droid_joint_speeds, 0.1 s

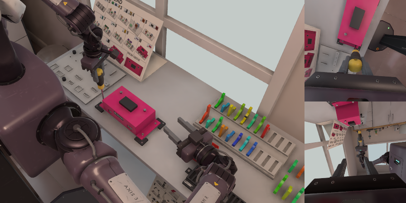R joints 86 100 -116 110 -9 70 54, 374 -269 237, 14 99 -6, -99 14 4, 50. L joints 131 30 -128 127 -58 19 -75, 377 120 191, 0 0 -100, -96 -26 0, 31. Torso joints 820. Base. Camera -76 -599 1038, 46 44 -77, 69 -73 0

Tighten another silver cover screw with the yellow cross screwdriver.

[0.00, 0.00, 0.00, 0.00, 0.00, 0.00, 0.00, 0.54, 0.12, -0.10, -0.12, 0.02, 0.16, 0.03, -2.10, 1.00, -0.001, 0.000, 0.000, 0.00]
